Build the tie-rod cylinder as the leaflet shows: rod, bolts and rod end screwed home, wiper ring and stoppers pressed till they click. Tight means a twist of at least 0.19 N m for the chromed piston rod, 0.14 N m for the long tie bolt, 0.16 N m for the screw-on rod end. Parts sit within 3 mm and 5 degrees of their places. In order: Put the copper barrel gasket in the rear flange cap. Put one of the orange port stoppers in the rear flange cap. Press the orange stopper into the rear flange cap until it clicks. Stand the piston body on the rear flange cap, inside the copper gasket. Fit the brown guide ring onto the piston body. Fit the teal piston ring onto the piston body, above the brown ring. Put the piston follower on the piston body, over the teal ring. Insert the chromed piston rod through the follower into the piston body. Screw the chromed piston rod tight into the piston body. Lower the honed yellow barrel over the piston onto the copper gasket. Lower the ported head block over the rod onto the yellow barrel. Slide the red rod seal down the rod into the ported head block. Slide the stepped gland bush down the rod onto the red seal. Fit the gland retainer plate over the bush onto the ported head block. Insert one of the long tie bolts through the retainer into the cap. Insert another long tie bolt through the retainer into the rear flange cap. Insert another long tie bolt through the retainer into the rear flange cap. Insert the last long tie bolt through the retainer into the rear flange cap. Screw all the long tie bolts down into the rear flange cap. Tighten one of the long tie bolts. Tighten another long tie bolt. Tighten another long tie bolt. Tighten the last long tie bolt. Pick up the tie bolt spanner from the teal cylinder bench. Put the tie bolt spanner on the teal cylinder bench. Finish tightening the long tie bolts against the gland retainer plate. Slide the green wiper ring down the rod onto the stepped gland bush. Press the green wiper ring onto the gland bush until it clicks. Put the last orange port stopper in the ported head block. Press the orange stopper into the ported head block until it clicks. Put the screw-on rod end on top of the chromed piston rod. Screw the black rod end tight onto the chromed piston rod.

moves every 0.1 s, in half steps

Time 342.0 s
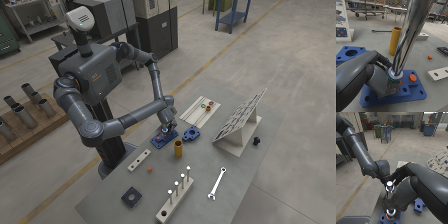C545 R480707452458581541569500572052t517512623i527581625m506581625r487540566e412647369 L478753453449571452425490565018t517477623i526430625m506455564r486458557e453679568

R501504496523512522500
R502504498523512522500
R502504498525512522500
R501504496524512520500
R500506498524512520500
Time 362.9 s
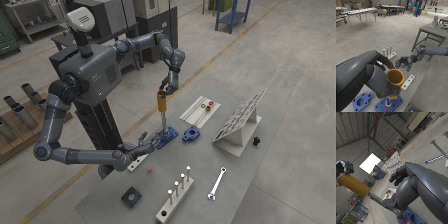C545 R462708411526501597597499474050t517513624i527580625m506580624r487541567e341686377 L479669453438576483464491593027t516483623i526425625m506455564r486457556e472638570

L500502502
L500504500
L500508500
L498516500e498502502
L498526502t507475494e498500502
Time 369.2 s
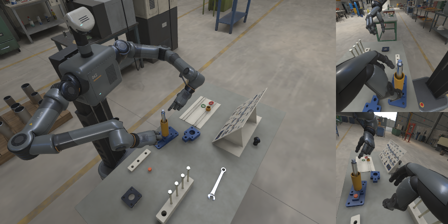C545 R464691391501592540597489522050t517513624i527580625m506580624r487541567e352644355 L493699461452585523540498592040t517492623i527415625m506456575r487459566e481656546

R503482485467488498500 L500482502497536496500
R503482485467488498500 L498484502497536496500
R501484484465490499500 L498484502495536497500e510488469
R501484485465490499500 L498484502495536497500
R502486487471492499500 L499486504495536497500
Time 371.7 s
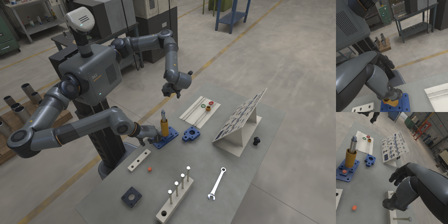C545 R465686384500600499593500537050t517513624i527580625m506580624r487541567e356639353 L493683468513596524585502448040t517492623i527415625m506456575r487459566e488621524

L498494502498520498500e495470495
L498496502498510500500
hold
L500500500500500500500
hold
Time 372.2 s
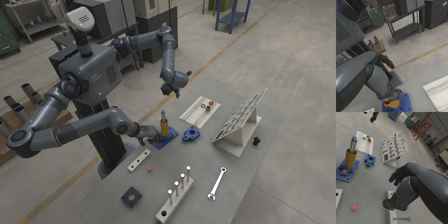C545 R465685384500600499593500537050t517513624i527580625m506580624r487541567e356639353 L492682468515597521580500440040t517492623i527415625m506456575r487459566e487617523

hold
hold
Lt500501500i500499500m500500501
Lt500505501i501494501m500499512
Lt500512500i501487500m500485534
Lt500517499i502483499m500463546
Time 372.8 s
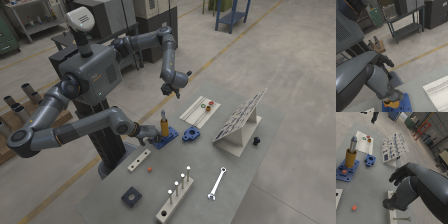C545 R465685384500600499593500537050t517513624i527580625m506580624r487541567e356639353 L492682468515596521580500440056t517500624i528405626m506451599r487459566e487617523

Lt500515498i501489498m500442536
Li501492498m500456516
Lm500473502
Lm500488499
hold
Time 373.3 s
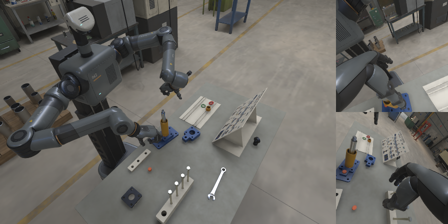C545 R465685384500600499593500537050t517513624i527580625m506580624r487541567e356639354 L492682468515596521580500440096t517512622i529394623m506395625r487459566e487617523

B500500503
B500500511
B500500524
L501500504 B500500537
R503500506 B500500547
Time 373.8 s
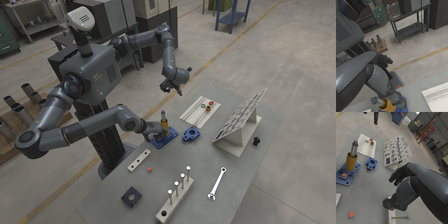C545 R470686390501600500590500543050t517513624i527580625m506580624r487541567e364639353 L493682475514596523584500445096t517513622i529394623m506393624r487459566e485617531

B500500556
L501500504 B500500564
L500500502 B500500570
R500498502 B500500574
B500500577
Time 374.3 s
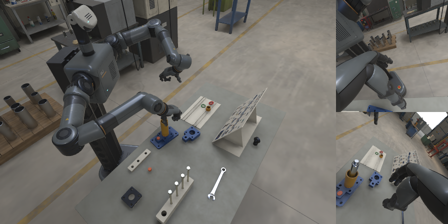C545 R491685417501600499577500563050t517513624i527580625m506580624r487541567e396639355 L492682506508596525594500467096t517513622i529394623m506393624r487459566e470617557

B500500578
B500500576
B500500573
B499500567
B499500560
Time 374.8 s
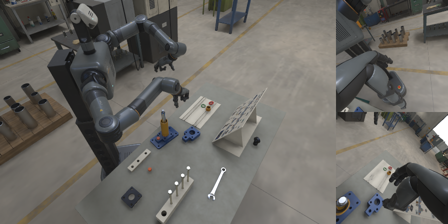C545 R505685456501600499555500584050t517513624i527580625m506580624r487541567e431639367 L480682541500596526600501497096t517513622i529394623m506393624r487459566e446617581

B500500550
R499500496 B500500540
B500500529
B500500517
R499500496 L501498496 B502500506
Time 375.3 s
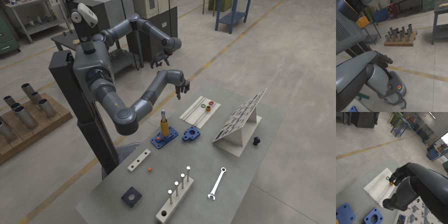C545 R508685472501600500545500589050t517513624i527580625m506580624r487541567e447639376 L472682553497597526600500509096t517513622i529394623m506393624r487459566e432617590

B510500500
B524500498
B538500498
B548500498
B553500498
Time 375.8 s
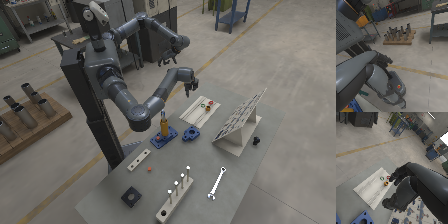C545 R525685476501600500545500589050t517513624i527580625m506580624r487541567e461639380 L490682557498596526600500508096t517513622i529394623m506393624r487459566e447617594

R504502501500500500500 B552500498
B546500498
B536500499
B523500499
B509500499
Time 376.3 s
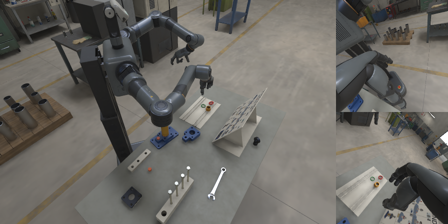C545 R544686481501600500545500589050t517513624i527580625m506580624r487541567e482639385 L510682562497596526600501508096t517513622i529394623m506393624r487459566e468617600

B500500494
B498500485
B499500474
B500500464
R506504497 L507502497 B500500455
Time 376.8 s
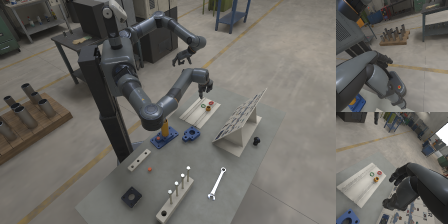C545 R541685471502600500552500586050t517513624i527580625m506580624r487541567e473639380 L513682554500596526600500501096t517513622i529394623m506393624r487459566e476617595

B500500446
R497498496 L497500496500502500500 B500500439
B500500433
B500500427
R500500498 B500500423
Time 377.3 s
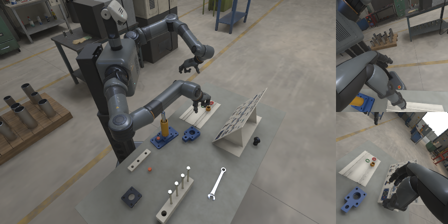C545 R531685436501600499572500569050t517513624i527580625m506580624r487541567e445639368 L525682524506597525596500474096t517513622i529394623m506393624r487459566e498617576

L502500500 B500500420
B501500420
B501500419
B500500421
B500500422
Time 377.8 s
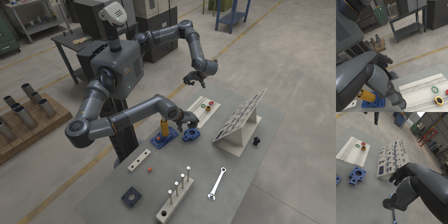C545 R508685402501600499590500544050t517513624i527580625m506580624r487541567e405638362 L529682487514597522584501446096t517513622i529394623m506393624r487459566e518617545

B500500427
R500500502 B500500432
B500500439
B500500447
B500500454
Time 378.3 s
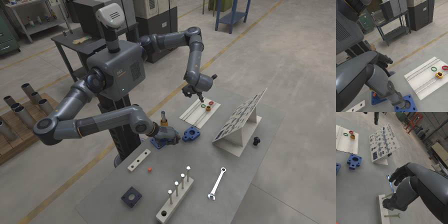C545 R483686381501600499598499522050t517513624i527580625m506580624r487541567e373639367 L524682459519596519569501428096t517513622i529394623m506393624r487459566e527617517

B500500464
R502498502 B500500473
B500500483
R505500503 L503500504 B500500493
L503500504500498500500
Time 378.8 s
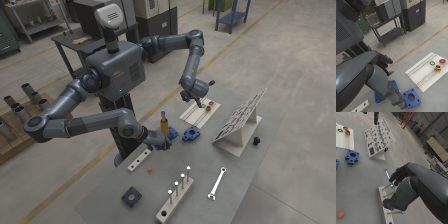C545 R475685376501600499599499515050t517513624i527580625m506580624r487541567e362639371 L521682451520596517564501423096t517513622i529394623m506393624r487459566e529617506

hold
L500500502
R498500500
hold
hold
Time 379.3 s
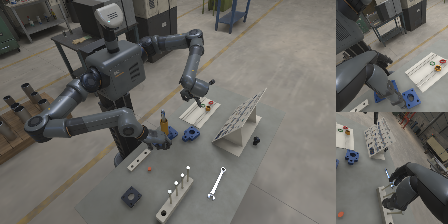C545 R476685376501600499599500515050t517513624i527580625m506580624r487541567e362639370 L522682451520596517565501424096t517513622i529394623m506393624r487459566e529617506

hold
L500524500t500498500i500504501m500503500e497494493
L500552500t500498501i499505502m500501501e493486483
L500574500t500488503i499508502m500508500r500500499e494498479
L500588500t500498501i500501500m500503500r500500501e498522480
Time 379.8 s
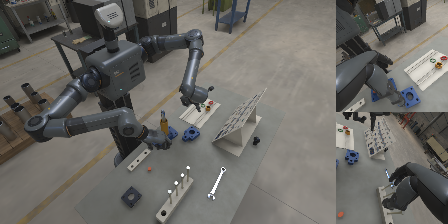C545 R476685376501600499599500515050t517513624i527580625m506580624r487541567e362639370 L522692451520596518565501424095t517509623i529399625m506396625r487459566e528616503

L500598502i500499500e502546481
L500598502t500503499r500500501e502552481
L500598502e499548482
L498598502
L498596500
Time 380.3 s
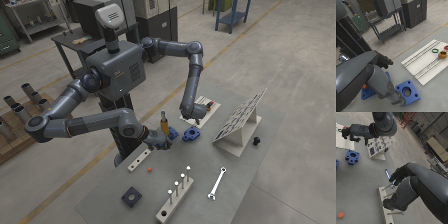C545 R476685376501600499599500515050t517513624i527580625m506580624r487541567e362639370 L522721452519596518565501424094t517508623i529398625m506398625r487459567e528630497

L500598502
L500598502
L500592502
L498574502
L498552500
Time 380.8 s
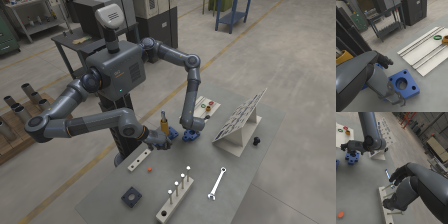C545 R476685376501600499599500515050t517513624i527580625m506580624r487541567e362639370 L521745452519596518565501424094t517508623i529398625m506398625r487459567e524647492

L500528500
hold
L500500500498500498500
hold
hold
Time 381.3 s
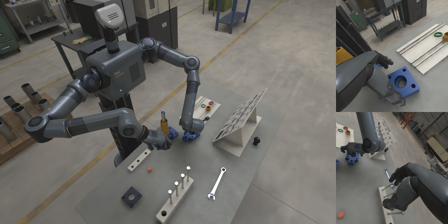C545 R476685376501600499599500515050t517513624i527580625m506580624r487541567e362639370 L521747452520597517565500424094t517508623i529398625m506398625r487459567e524649492

hold
hold
hold
L502498500
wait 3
L500520500
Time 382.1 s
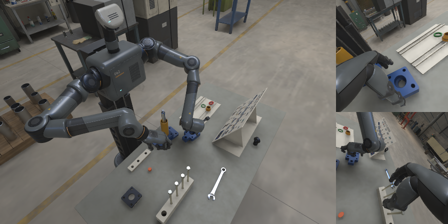C545 R476685376501600499599500515050t517513624i527580625m506580624r487541567e362639370 L522748452520597517565500424094t517508623i529398625m506398625r487459567e524649492

L500538502
L501536504
L500526502
L500522500
L498520500
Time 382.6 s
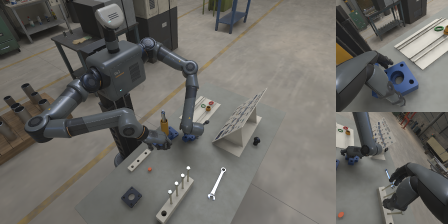C545 R476685376501600499599500515050t517513624i527580625m506580624r487541567e362639370 L522756452520597517565500424094t517508623i529398625m506398625r487459567e521655490

L500516500
L500512500
L500506500
hold
hold
L500500500t500495501i500502500m500503500
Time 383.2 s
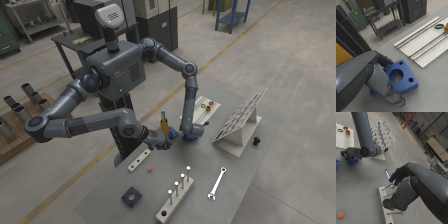C545 R476685376501600499599500515050t517513624i527580625m506580624r487541567e362639370 L522758452520597517565500424093t517508623i529398625m506398625r487459567e520657490

L500502500t500493501i500504500m500505500
L500504500i500504500
L500504500t500496500i500503500m500505500
Lt500497500i500504500m500505500
L500502500t500501500i500499500m500501500
L500502500t500486501i500506501m500507500r500500498
